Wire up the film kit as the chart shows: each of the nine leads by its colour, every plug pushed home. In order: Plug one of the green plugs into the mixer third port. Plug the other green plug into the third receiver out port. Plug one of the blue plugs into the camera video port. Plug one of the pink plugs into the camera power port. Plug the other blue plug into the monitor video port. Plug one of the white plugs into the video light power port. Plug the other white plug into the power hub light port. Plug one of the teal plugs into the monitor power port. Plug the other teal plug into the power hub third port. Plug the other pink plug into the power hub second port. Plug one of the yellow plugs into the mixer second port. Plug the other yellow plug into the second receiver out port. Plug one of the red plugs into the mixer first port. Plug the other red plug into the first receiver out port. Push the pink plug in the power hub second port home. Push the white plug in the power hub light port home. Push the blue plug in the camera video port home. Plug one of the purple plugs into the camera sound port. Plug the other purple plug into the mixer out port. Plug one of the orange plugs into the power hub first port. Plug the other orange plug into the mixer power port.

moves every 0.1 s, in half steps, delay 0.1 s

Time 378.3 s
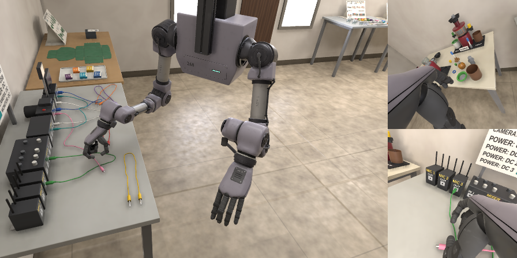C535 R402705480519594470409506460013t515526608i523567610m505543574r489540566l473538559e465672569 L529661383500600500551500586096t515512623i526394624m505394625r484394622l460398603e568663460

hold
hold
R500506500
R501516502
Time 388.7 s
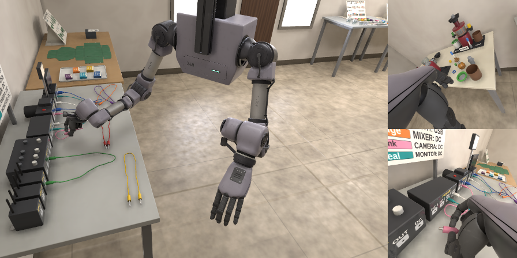C535 R355705520465592480454502589001t516534608i522554609m505545563r488543556l472540551e439665568 L529661383500600500550500586096t515512623i526394624m505394625r484394622l460398603e568663460

R480510537512530500500
R479512535512532500500
R479514535510532501500i499491495
R476518538508532502500i500492496
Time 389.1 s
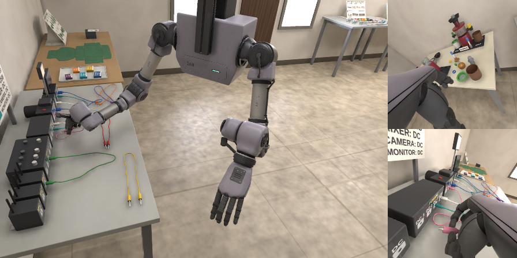C535 R351707529462592495476495597001t516534608i522554609m505545563r488543556l472540551e434664563 L529661383500600500550500586096t515512623i526394624m505394625r484394622l460398603e568664460

R469528539506530503500
R463536536505528501500i499491495
R463540528503524501500t503512494i499489493
R467538519500520500500t503513493i499488492
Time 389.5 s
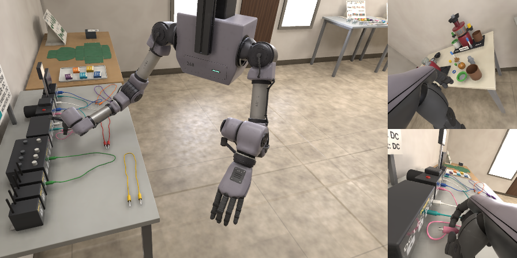C535 R344713536461592506495491599001t516534608i522554610m505545563r488543556l472540551e430662557 L529661383500600500550500586096t515512623i526394624m505394625r484394622l460398603e568664460

R478528510500512500500t504515492i499486491
R487516505500508500500t504517491i499485490
R495508503t504516492i499486491
Rt503511494i499490494m500500499r500500499
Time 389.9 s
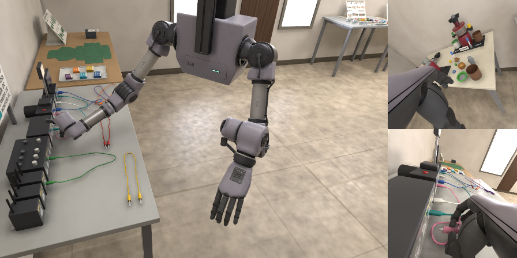C535 R340719539462592509504491600000t515534608i521554609m505545563r488543556l472540551e425659549 L529661383500600500550500586096t515512623i526394624m505394625r484394622l460398603e568664460

Rt503509496i499493496
hold
R500500500m500500501
Rr500500501
hold
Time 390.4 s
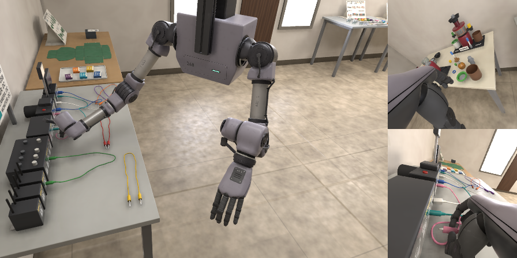C535 R340719539462592509504491600001t516534608i522554609m505545562r488543555l472540551e425659549 L529661383500600500550500586096t515512623i526394624m505394625r484394622l460398603e568663460

R496500498499498498500
R491500496499496498500
R488498495
R488498495502496499500
R489498497501496497500
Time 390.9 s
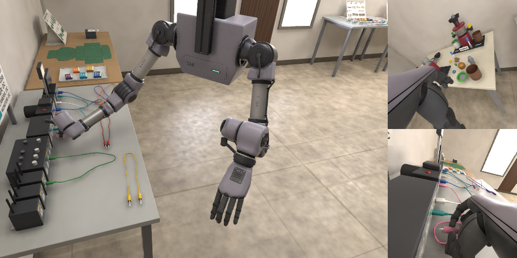C535 R338719538463592508501491600001t516534608i522554609m505545563r488543556l472540551e424658548 L529661383500600500550500586096t515512623i526394624m505394625r484394622l460398603e568663460

R491500496501496497500
R490498494502496499500
R489498493500496500500
hold
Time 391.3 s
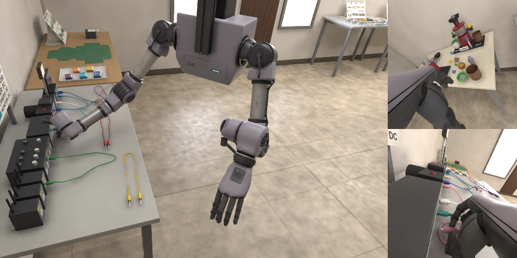C535 R336718537464593508498491600001t516534608i522554609m505545563r488543556l472540551e423656546 L529661383500600500550500586096t515512623i526394624m505394625r484394622l460398603e568663460

hold
hold
hold
hold
hold
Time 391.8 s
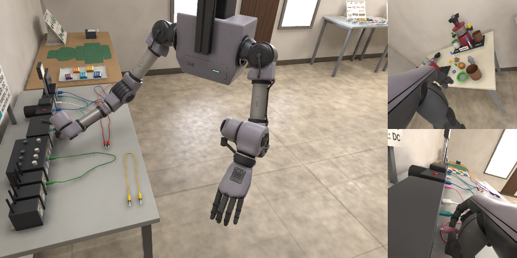C535 R335718537464593508497491600001t516534608i522554609m505545563r488543556l472540551e423656546 L529661383500600500550500586096t515512623i526394624m505394625r484394622l460398603e568663460

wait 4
R497500499
R496498498
R496498498
R497500499
R497500499
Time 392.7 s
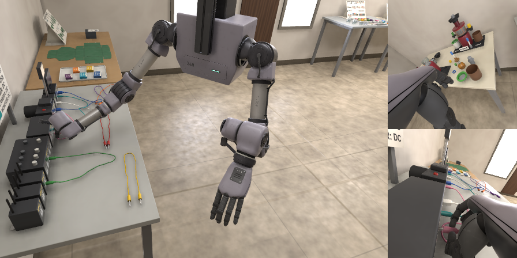C535 R335718537464593508497491600001t516534608i522554609m505545563r488543556l472540551e422656545 L529661383500600500550500586096t515512623i526394624m505394625r484394622l460398603e568663460

R497500499
R497500499
R497500499
hold
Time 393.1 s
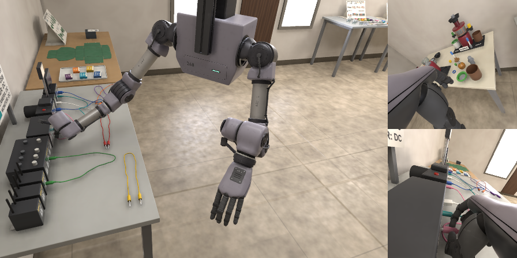C535 R334718536464593508497491600001t516534608i522554609m505545563r488543556l472540551e422656544 L529661383500600500550500586096t515512623i526394624m505394625r484394622l460398603e568663460

R496498498
R495498499
R495500499
R495500499t503511495i499490495
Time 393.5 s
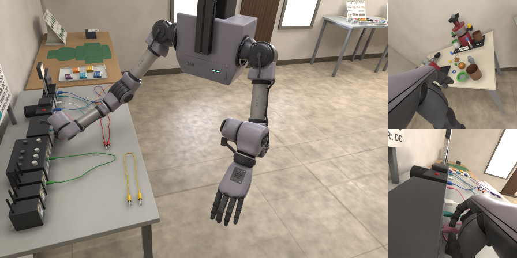C535 R334718536464593508497491600001t516534608i522555609m505545563r488543556l472540551e421655543 L529661383500600500550500586096t515512623i526394624m505394625r484394622l460398603e568663460

R494498497t503513493i499489493
Rt504514493i499487492
R500500500t505517491i499485490
R500500500t505517490i499484489
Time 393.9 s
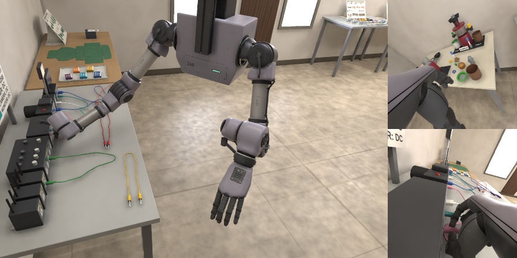C535 R334718536464593508497491600000t515534608i522554609m505545563r488543556l472540551e421655543 L529661383500600500550500586096t515512623i526394624m505394625r484394622l460398603e568663460

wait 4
R497498499t504516492i499486491
R495498499t503511495i499490495m500500499r500500499
Rt503509495i499491495
R493498500t504511494i499490494
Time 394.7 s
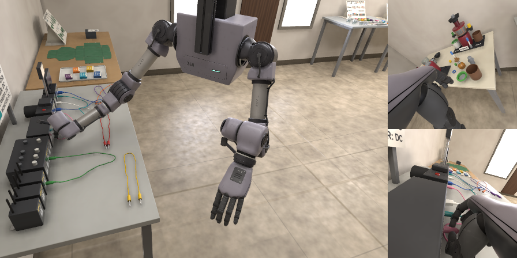C535 R333718536464593508498491600000t515535608i522554609m505545562r488543555l472540551e421655543 L529661383500600500550500586096t515512623i526394624m505394625r484394622l460398603e568663460

Rt504513493i499488492
Rt505515492i499486491m500500501r500500501
Rt505517491i499485490
Rt505518490i499483489
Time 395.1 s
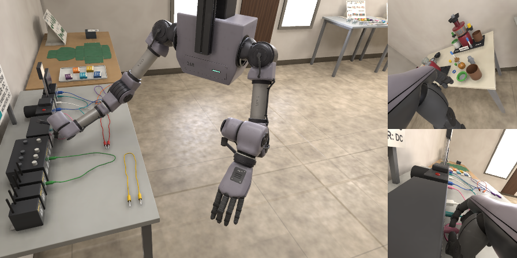C535 R333718536464593508497491600000t515535608i522554609m505545563r488543556l472540551e421655543 L530661383500600500550500586096t515512623i526394624m505394625r484394622l460398603e568663460

hold
R493498500
R490498499
R489498497
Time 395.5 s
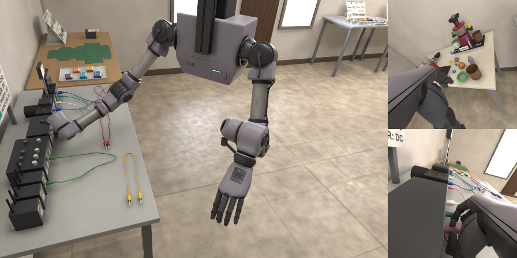C535 R333719536464593508498491600000t514535608i521554609m505545563r488543556l472540551e421654542 L530661383500600500550500586096t515512623i526394624m505394625r484394622l460398603e568663460

hold
R492496495
hold
hold
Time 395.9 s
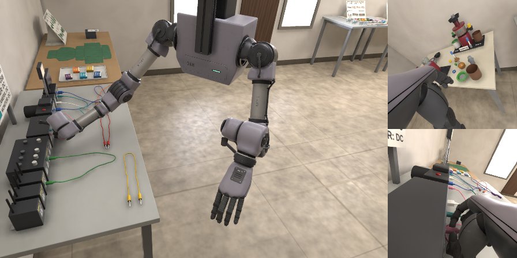C535 R333719536464593508498491600000t514535607i522554609m505545563r488543556l472540551e420654542 L530661383500600500551500586096t515512623i526394624m505394625r484394622l460398603e568663460

hold
R490496494
hold
R489494493
R489494493
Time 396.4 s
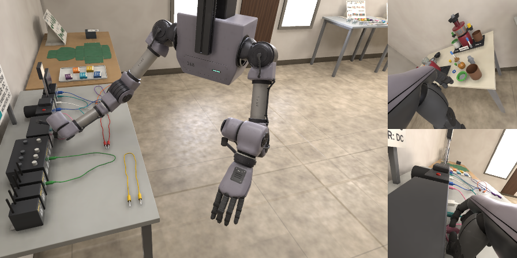C535 R332719536464593508498490600000t514535607i522554609m505545563r488543556l472540551e420654541 L530661383500600500551500586096t515512623i526394624m505394625r484394622l460398603e568663460

R489494493
Rt507518490
hold
hold
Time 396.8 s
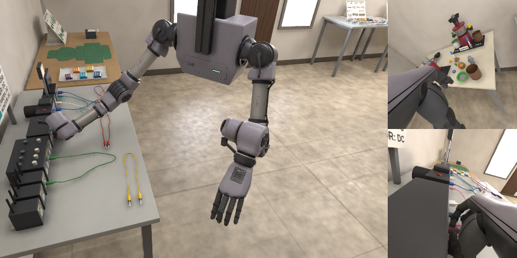C535 R332718536464593508498491600000t514535608i522554609m505545563r488543556l472540551e420653540 L530661383500600500550500586096t515512623i526394624m505394625r484394622l460398603e568663460

R495496496
R497498499
R500498500
R501500502
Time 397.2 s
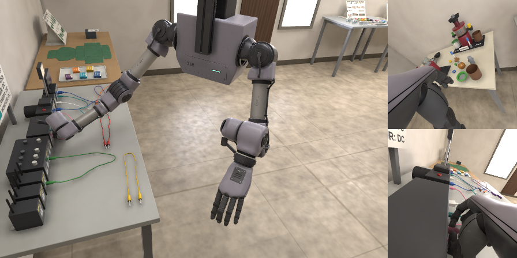C535 R332718536464593508497491600000t514535608i522554609m505545563r488543556l472540551e420654541 L529661383500600500550500586096t515512623i526394624m505394625r484394622l460398603e568663460

R502500503
R505502504t507517490i499485489
Rt506514492i499487492r500500499
R505500504501500497500t506516491i499486491
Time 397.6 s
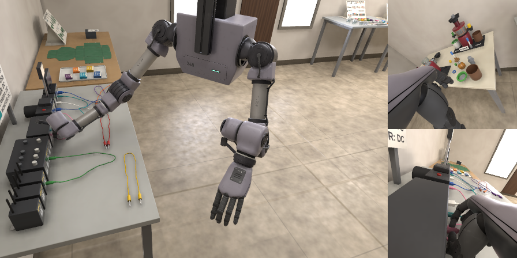C535 R332718536463593507497491600000t516535608i521554609m505545563r488543556l472540551e421654542 L529661383500600500550500586096t515512623i526394624m505394625r484394622l460398603e568663460

R502500503t506518489i499484489
R502500503500500500500t505519488i499483488
hold
Rr500500501
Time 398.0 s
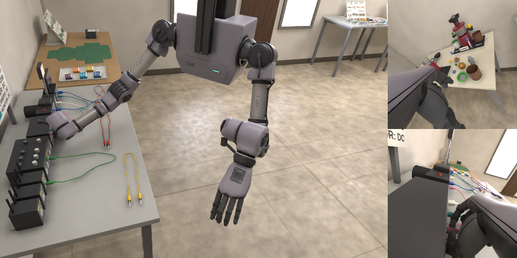C535 R332718536464593507497491600000t516534608i521554609m505545563r488543555l472540551e421654542 L529661383500600500550500586096t515512623i526394624m505394625r484394622l460398603e568663460

hold
hold
R501500502
hold
hold
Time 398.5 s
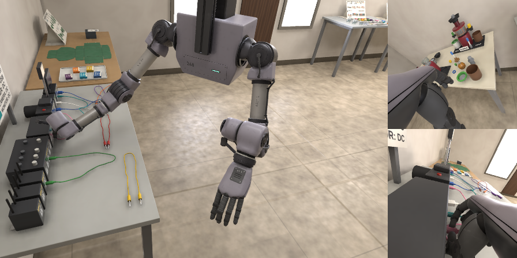C535 R332718536464593507497491600000t516534608i521554609m505545563r488543556l472540551e420654542 L529661383500600500550500586096t515512623i526394624m505394625r484394622l460398603e568663460

hold
R500500500
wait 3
Rt504514493i499488493
Rt501504498i499496498
Rt500499500i500501500
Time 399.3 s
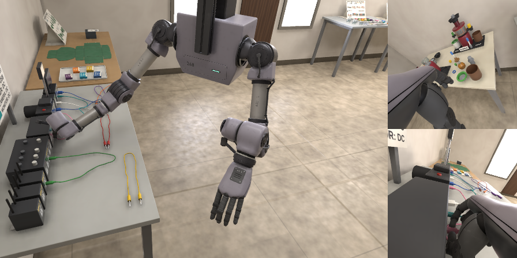C535 R332718536464593508497491600000t516534608i521554610m505545563r488543556l472540551e420654542 L529661383500600500550500586096t515512623i526394624m505394625r484394622l460398603e568663460

hold
Rt500499500
Ri500501500
Rt500497500i500503500
Rt501496500i500504500
hold
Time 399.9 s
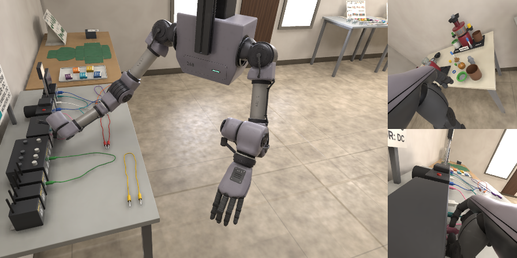C535 R332718536464593507497491600006t515530608i522558610m505545563r488543556l472540551e420654542 L529661383500600500550500586096t515512623i526394624m505394625r484394622l460398603e568663460

Rt501500500i500503500m500499504r500499504l500499503
Rt500503500i500501500m500499506r500499505l500499504
Rm500500506r500499505l500499504
Rm500500506r500499505l500499505
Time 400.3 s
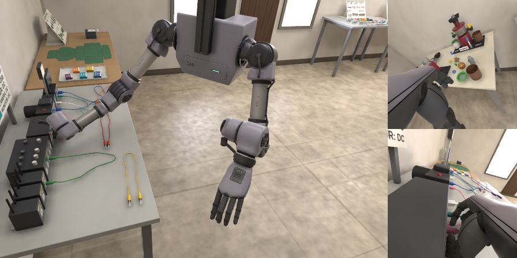C535 R332718536464593507497491600006t516531608i522560610m505544568r488542561l473539555e420654542 L529661383500600500550500586096t515512623i526394624m505394625r484394622l460398603e568663460

Rm500499505r500499504
Rr500499503l500499503
Rr500499502
hold
R501498502
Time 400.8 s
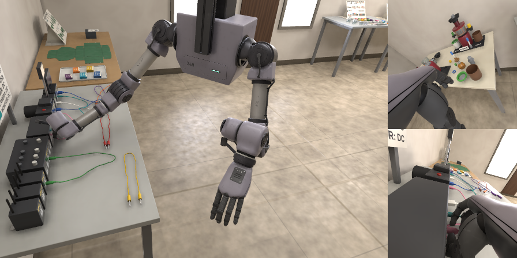C535 R332718536464593507497491600005t516532608i522560610m505543573r489540565l473538559e420654542 L529661383500600500550500586096t515512623i526394624m505394625r484394622l460398603e568663460

R503486501500502500500
R505472501499502503500
R508458505
R512452505499498503500m500500501l500500501
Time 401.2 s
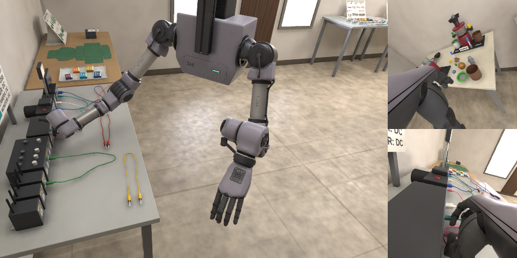C535 R333713536463593507498491600005t516532608i522560610m505543573r489540566l473538559e421656547 L529661383500600500551500586096t515512623i526394624m505394625r484394622l460398603e568663460

R522448498499492503500
R534450491499484503500
R551456480500480500500
R562464471501476497500
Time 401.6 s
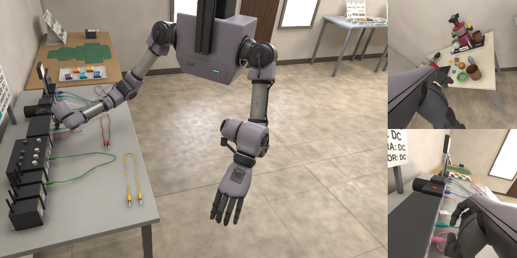C535 R341702534461592503488492599005t516532608i522560610m505543574r489540566l473538560e426659559 L529661383500600500551500586096t515512623i526394624m505394625r484394622l460398603e568663460

R565480469500472496500
R566494470500468493500
R564500474500468493500
R559502474499468494500
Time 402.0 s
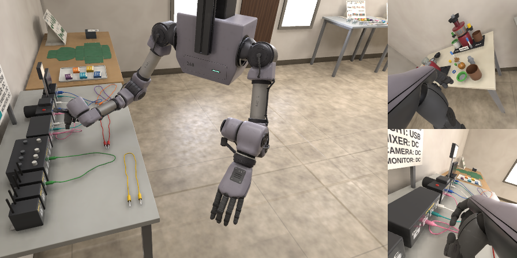C535 R355699528465593495466492594005t516532608i522560610m505543574r489540566l473538560e435664566 L529661383500600500550500586096t515512623i526394624m505394625r484394622l460398603e568663460

R558504475499466494500
R556510477498468497500
R554512478496468498500
R551516477496468498500
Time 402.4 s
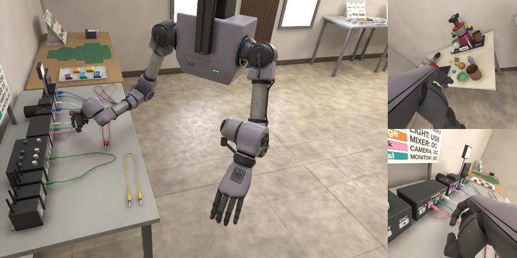C535 R367700522470594486444495583005t516532608i522560610m505543574r489540566l473538560e446667572 L529661383500600500550500586096t515512623i526394624m505394625r484394622l460398603e568663460

R549518476497468499500
R545518478497468502500
R540518481497472502500
R535518484497476502500
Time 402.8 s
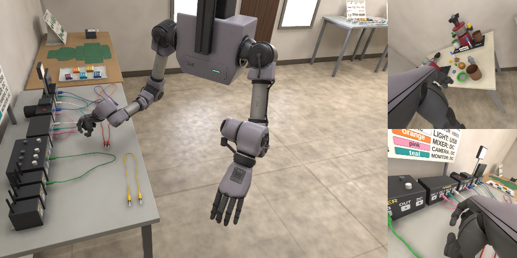C535 R378704517474594478426496568005t516532608i522560610m505543574r489540566l473538560e458669576 L529661383500600500550500586096t515512623i526394624m505394625r484394622l460398603e568663460

R525514488497482502500
R518508494497488502500
hold
hold
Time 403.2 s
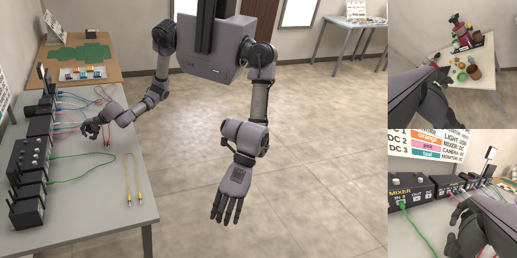C535 R382706515475593473420496560005t516532608i522560610m505543574r489540566l473538560e463669579 L529661383500600500550500586096t515512623i526394624m505394625r484394622l460398603e568663460

hold
B500500501
B499502507
B497505519
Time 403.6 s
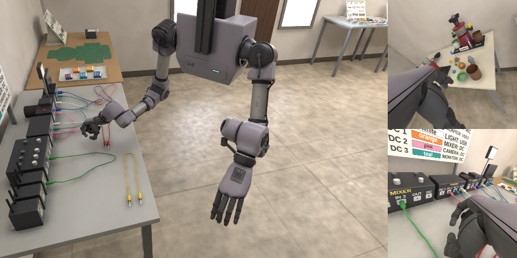C535 R382706515475593473420496560005t516532608i522560610m505543574r489540566l473538560e463669579 L530661383500600500550500586096t515512623i526394624m505394625r484394622l460398603e568663460

B495509532
B493512544
R502502499 B491515555
B490517563
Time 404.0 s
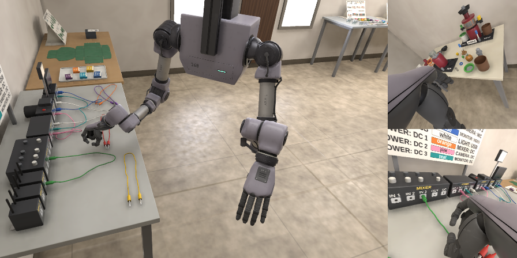C535 R392706496478593470413496549005t516532608i522560610m505543574r489540566l473538560e464669570 L556661385500600500538500592096t515512623i526394624m505394625r484394622l460398603e584663467

B488519569
B487519574
B486520577
B487520576
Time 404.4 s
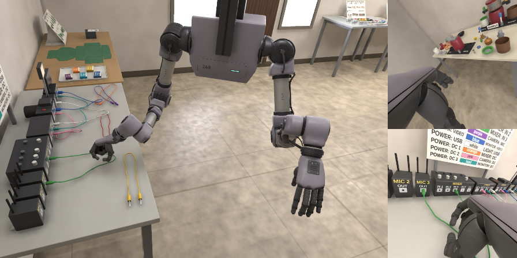C535 R414706469485593466404496529005t516532608i522560610m505543574r489540566l473538560e468669556 L598661396500600500517500599096t515512623i526394624m505394625r484394622l460398603e608663482

B488519572
B489518567
R498498501500498500500 B490517563
B492514553
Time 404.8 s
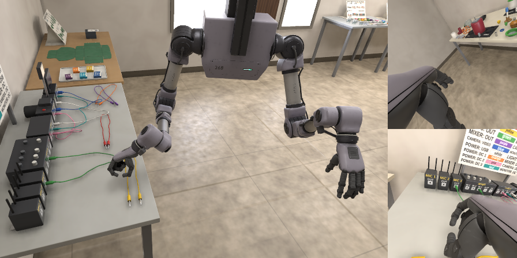C535 R440707448493593464400495508005t516532608i522560610m505543574r489540566l473538560e474669544 L635661415500600500497500600096t515512623i526394624m505394625r484394622l460398603e627663501

B493511542
B495508530
B498505517
hold
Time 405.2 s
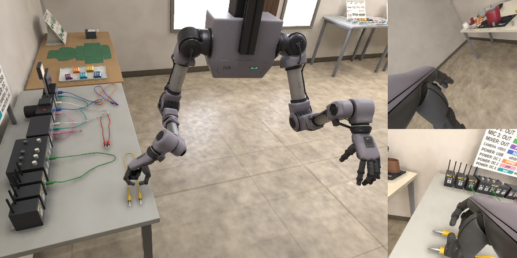C535 R453707440497593464400496498005t516532608i522560610m505543574r489540566l473538560e478669540 L651661427500600500487500599096t515512623i526394624m505394625r484394622l460398603e634663511

hold
hold
hold
hold
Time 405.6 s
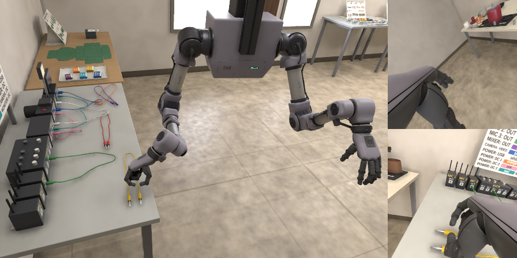C535 R453706440497593463400496498005t516532608i522560610m505543574r489540566l473538560e478669539 L651661426500600500487500599096t515512623i526394624m505394625r484394622l460398603e634663511

hold
hold
R498506501t499498500i500503500
R498512504t500495500i501505500
R497522506500502500500
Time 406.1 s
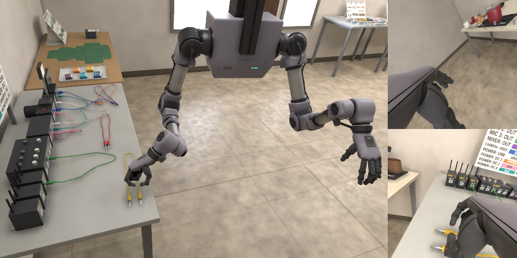C535 R453708440497593463400496498008t515530608i522563610m505543574r489540566l473538560e478669540 L651661426500600500487500599096t515512623i526394624m505394625r484394622l460398603e634663511

R498528508t500497500
R499534510
R497538511500502500500
R497536506
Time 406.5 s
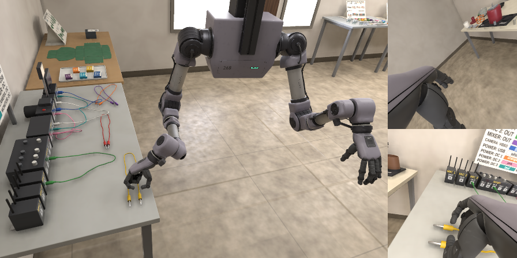C535 R452715442496593464400496499012t516527608i523565610m505543574r489540566l473538560e479669541 L651661426500600500487500599096t515512623i526394624m505394625r484394622l460398603e634663511

R498530504499502498500
R499522505
R499514505
R499508503
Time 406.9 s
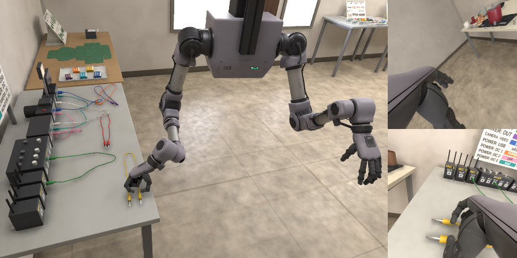C535 R452720443496593463400496500012t516527608i523565610m505543574r489540566l473538560e480669542 L651661426500600500487500599096t515512623i526394624m505394625r484394622l460398603e634663511

hold
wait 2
R502502499
R503506498
R503508498
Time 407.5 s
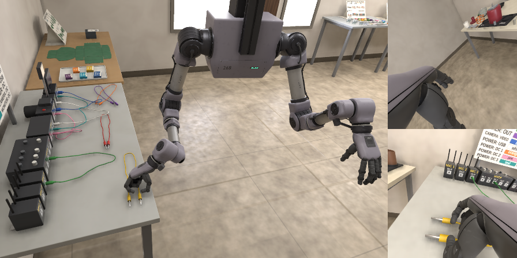C535 R452720443497593463400496500012t516527608i523565610m505543574r489540566l473538560e480669542 L651661426500600500487500599096t515512623i526394624m505394625r484394622l460398603e634663511

R504510500
R506510499
R506510499
R504508500
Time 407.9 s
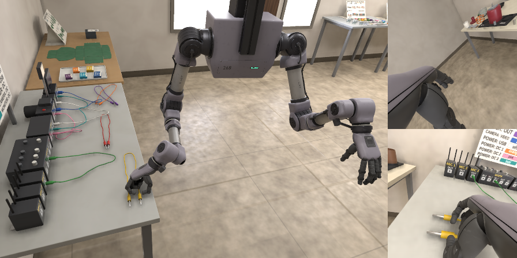C535 R453723443496593463400496500012t516527608i523565610m505543574r489540566l473538560e482670541 L651661426500600500487500599096t515512623i526394624m505394625r484394622l460398603e634663511

R504508500
R503508498
R501506497
R499504498
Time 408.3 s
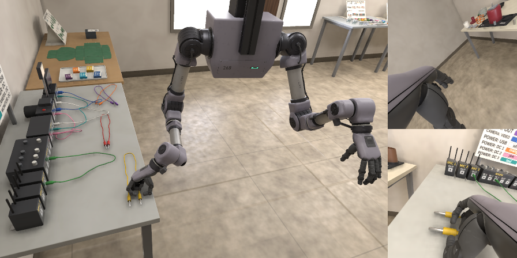C535 R454725442497593463400496500012t516527608i523565610m505543574r489540566l473538560e483670541 L651661426500600500487500599096t515512623i526394624m505394625r484394622l460398603e634663511

R500504500
R500504500
hold
R500502500
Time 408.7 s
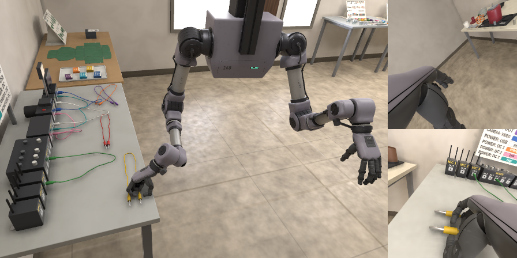C535 R454725442497593463400496500012t516527608i523565610m505543574r489540566l473538560e483670541 L651661426500600500487500599096t515512623i526394624m505394625r484394622l460398603e634663511

hold
R501504502
R498504501
R498504501
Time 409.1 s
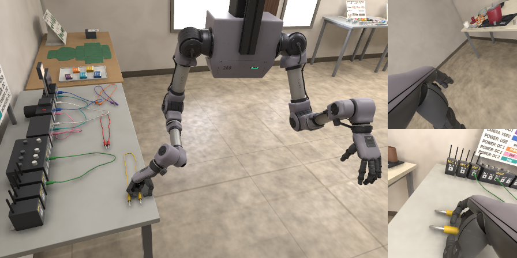C535 R454726442497593463400496500012t516527608i523565610m505543574r489540566l473538560e483670541 L651661426500600500487500599096t515512623i526394624m505394625r484394622l460398603e634663511

hold
R501502502
R501504502
R500504500
